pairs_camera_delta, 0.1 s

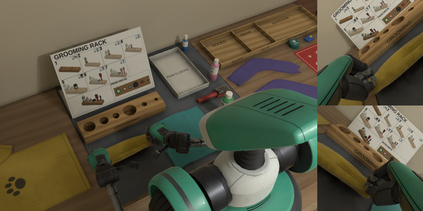R -26 147 1441, -21 46 86, -56 -78 27, 0, tips 17 50 120, 21 60 127, 2 54 125, -12 49 122, -28 52 109. L -213 225 1370, -12 42 90, 34 87 -36, 0, tips 16 -47 121, 23 -58 125, 2 -55 125, -12 -50 122, -28 -52 109. Base. Camera 1272, 3 -63 -77

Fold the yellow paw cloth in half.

R: position x=+7 y=+17 z=+2 rotation rx=+1.3 ry=-0.5 rz=+0.5 thumb thumb_x=+4 thumb_y=+30 thumb_z=-20 index index_x=-1 index_y=-28 index_z=-14 middle middle_x=+2 middle_y=-12 middle_z=-6 ring ring_x=+0 ring_y=+0 ring_z=+0 little little_x=+0 little_y=+0 little_z=+0 | L: position x=+7 y=+17 z=+2 rotation rx=+1.3 ry=-0.5 rz=+0.5 thumb thumb_x=+5 thumb_y=-32 thumb_z=-21 index index_x=-4 index_y=+25 index_z=-12 middle middle_x=+2 middle_y=+12 middle_z=-6 ring ring_x=+0 ring_y=+0 ring_z=+0 little little_x=+0 little_y=+0 little_z=+0 | base forward=+0 left=+0 turn_left=+0.0
